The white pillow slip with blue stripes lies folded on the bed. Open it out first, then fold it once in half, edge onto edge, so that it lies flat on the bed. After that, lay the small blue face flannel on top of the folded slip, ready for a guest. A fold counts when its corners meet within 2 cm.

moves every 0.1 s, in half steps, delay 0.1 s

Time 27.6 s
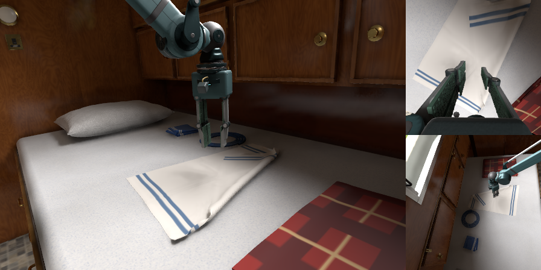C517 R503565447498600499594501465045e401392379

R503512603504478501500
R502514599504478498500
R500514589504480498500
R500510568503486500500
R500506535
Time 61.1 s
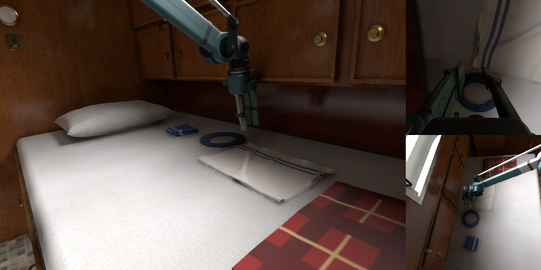C517 R540570511512599510429516432050e422425411

R428496570494466500500
R432496565496466502506
R430496568496464502500
R432498565496464502500
R428498567496466502500
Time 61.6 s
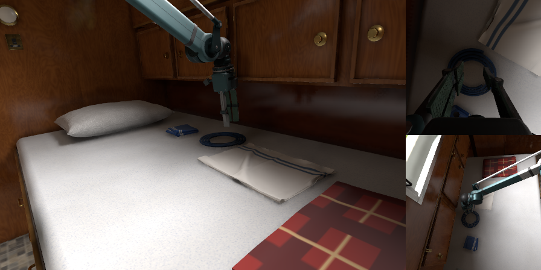C517 R521569530509599509455512411056e415426419

R429498566497466503504
R432498565497466503500
R432498565496466504500
R431496567496466504500
R432496565497466503504
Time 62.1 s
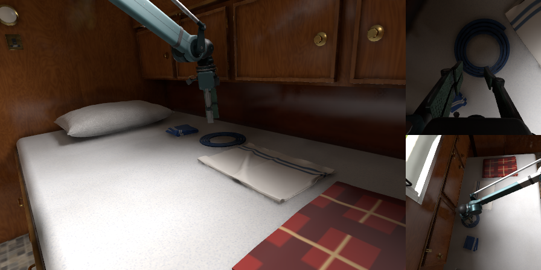C517 R502568548504600506487507401060e408428428

R431498564497466500500
R432498565497466500500
R431496567497466503500
R432498565497466503504
R432498565497466503500
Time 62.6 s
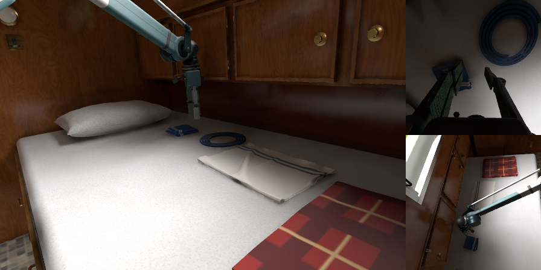C517 R483567566502600503520502402068e401434438

R432498565497466503500
R438498559499470501500
R446496551499474501500
R469500528499484501500
R489500509501496501503
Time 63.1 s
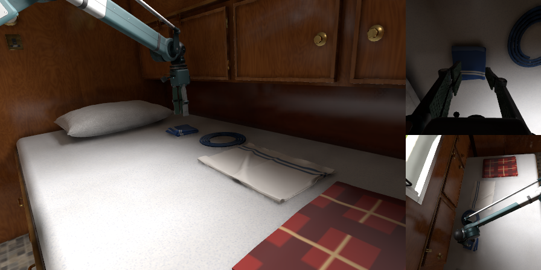C517 R467566582500600499547499412068e394441448

hold
R503500500
R503500500500500500500
hold
hold
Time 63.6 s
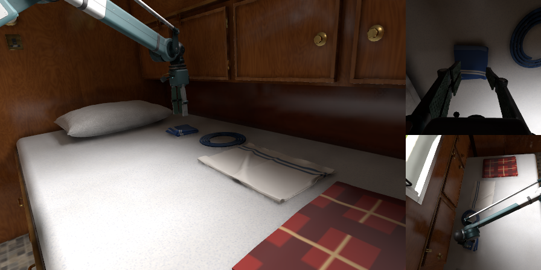C517 R466566583500600500547500412071e393442448

hold
R496546507
R494588513
R495598512
R497574503
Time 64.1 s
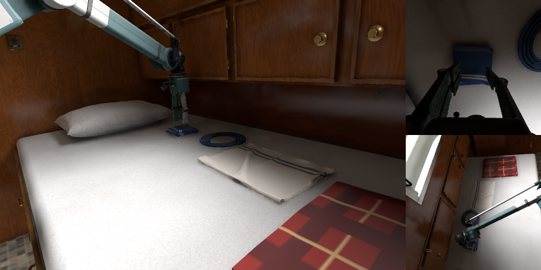C517 R466578584500600500547500412071e394447451

R499558501
R500536500
R500520500
R500514500500500500490
R500512500500500500490
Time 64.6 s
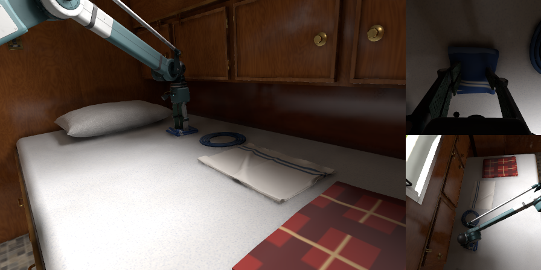C517 R465588584500600500547500412071e396453454

R500512500500500500490
R500512500497500500490
R500512500497500500490
R500512500500500500490
R500512500500500500490
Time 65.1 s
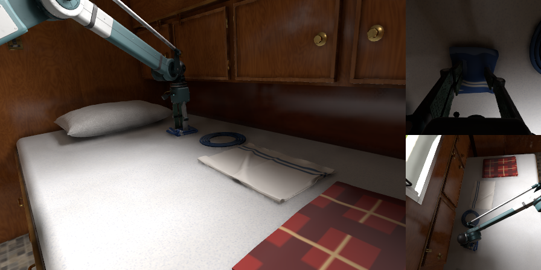C517 R465588585500600501547500412062e396453454

hold
hold
R500512500499500499497
hold
hold
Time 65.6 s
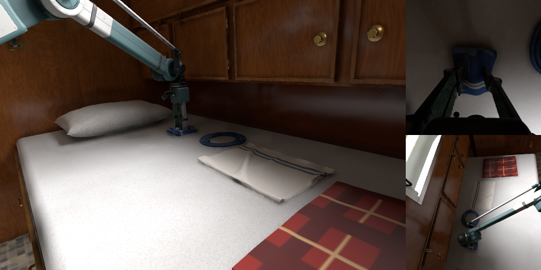C517 R465588585500600501547500412051e395453454

R501512499499500501490
R501512499499500501490
R500512500499500499490
R500512500499500499500
R500512500500500500497
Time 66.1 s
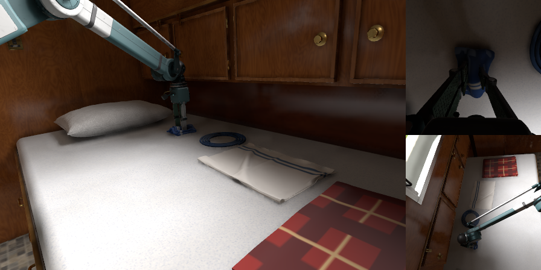C517 R465588585500600500547500412032e395453454

hold
R503512500499500499490
R501514501497500500490
R500514500499500501490
R500514500500500500490
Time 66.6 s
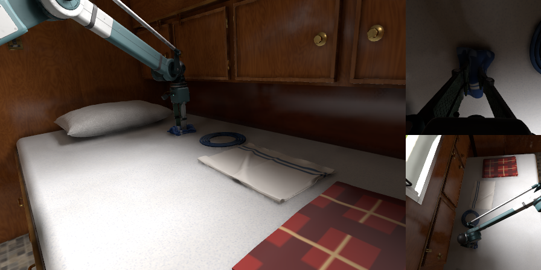C517 R465588585500600500547500412020e396453454

R501514499500500500491
R500514500499500499491
R500514500499500499491
R500514500
hold
